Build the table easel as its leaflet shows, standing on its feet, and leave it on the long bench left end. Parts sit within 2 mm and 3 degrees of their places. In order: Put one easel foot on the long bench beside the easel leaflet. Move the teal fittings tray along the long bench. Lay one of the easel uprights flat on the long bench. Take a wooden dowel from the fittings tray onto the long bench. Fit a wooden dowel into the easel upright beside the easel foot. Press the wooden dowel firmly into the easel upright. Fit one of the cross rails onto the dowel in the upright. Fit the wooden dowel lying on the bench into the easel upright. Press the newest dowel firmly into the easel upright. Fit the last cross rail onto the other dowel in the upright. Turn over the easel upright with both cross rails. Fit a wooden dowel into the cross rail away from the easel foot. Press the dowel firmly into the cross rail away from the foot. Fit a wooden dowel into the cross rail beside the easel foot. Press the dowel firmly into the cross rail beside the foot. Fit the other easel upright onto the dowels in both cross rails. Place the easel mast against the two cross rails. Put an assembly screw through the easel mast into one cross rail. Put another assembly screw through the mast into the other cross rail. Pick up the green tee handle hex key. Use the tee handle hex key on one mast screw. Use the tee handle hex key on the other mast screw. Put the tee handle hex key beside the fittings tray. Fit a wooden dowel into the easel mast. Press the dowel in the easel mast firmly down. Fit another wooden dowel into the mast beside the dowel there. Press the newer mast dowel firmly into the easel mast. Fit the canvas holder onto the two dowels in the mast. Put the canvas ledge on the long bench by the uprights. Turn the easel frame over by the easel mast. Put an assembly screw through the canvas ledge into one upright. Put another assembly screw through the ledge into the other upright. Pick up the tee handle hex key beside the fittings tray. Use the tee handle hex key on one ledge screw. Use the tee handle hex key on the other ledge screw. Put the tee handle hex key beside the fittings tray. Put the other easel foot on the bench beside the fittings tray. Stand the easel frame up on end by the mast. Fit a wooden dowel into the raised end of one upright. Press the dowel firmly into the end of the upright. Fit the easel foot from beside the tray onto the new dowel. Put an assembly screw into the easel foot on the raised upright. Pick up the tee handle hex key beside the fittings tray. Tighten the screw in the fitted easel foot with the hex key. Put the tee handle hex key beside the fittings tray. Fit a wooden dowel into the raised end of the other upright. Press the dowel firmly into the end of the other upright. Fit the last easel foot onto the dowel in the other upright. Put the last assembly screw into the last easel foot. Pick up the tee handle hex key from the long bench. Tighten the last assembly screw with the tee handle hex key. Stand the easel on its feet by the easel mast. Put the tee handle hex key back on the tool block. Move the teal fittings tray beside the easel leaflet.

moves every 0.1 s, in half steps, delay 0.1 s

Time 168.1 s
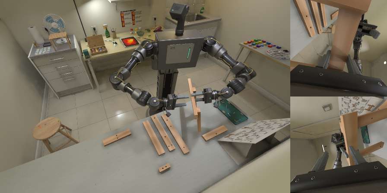C546 R566660392599500511500600501068e448648431 L580672411404526509475403502047e690657453

L482446487501476531500e503544527
L486454487499480526500e500534520
L490466490500486520500
L495480495500492512500
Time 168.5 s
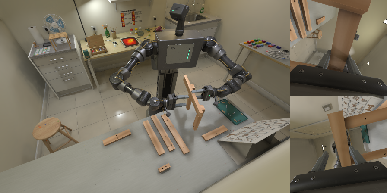C546 R566660393599500511500600501068e448648431 L576662407400503492497400499047e691667459

L498490500
hold
hold
hold
hold
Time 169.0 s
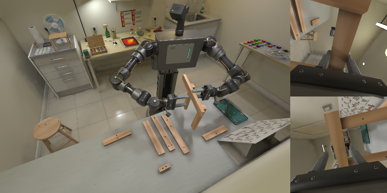C546 R566660393599500511500600501068e448648431 L576660407401500490500400498047e691668459

hold
R500498502
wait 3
B500500504
B500500514
B500500530
R506500503 B500500544
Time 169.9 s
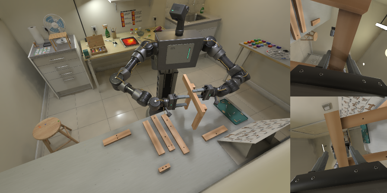C546 R568660393599500512500600501068e450648429 L578660407401500488500400498047e692668462

L508498501498498502500 B500500556
R508500503 B500500565
R504498503500498500500 B500500569
L500496502500500500500 B500500570
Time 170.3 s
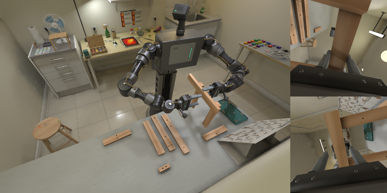C546 R591660395596500528500600501068e468648412 L598660411404500472501400499047e701668483

B500500568
B500500562
B500500553
B500500539
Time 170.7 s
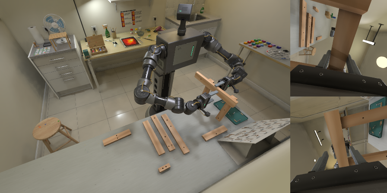C546 R618660404588500548500600501068e494648394 L622660420412500452501400499047e708668512

R496500499 L496496501 B500500525
L492496499
R492500497500502500500
hold
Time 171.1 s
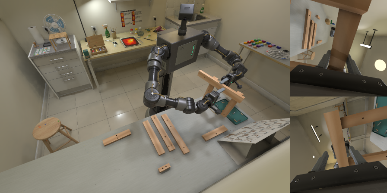C546 R628660408583500555499600501068e506648389 L630660426416500445501400499047e709668524

hold
hold
hold
R507500505
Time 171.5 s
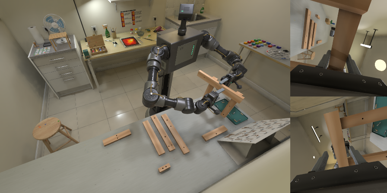C546 R627660408584500554499600501068e505648389 L630660425416500445501400499047e709668524

R512500510
R525500521
R538500527
R545502532500500502500
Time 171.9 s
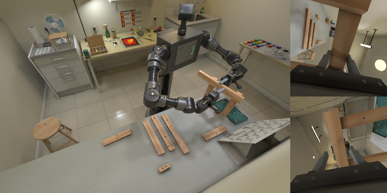C546 R630660410584500554499600501068e507649389 L630660425416500445501400499047e709668524

R543502532
R532500524
R522498516
hold
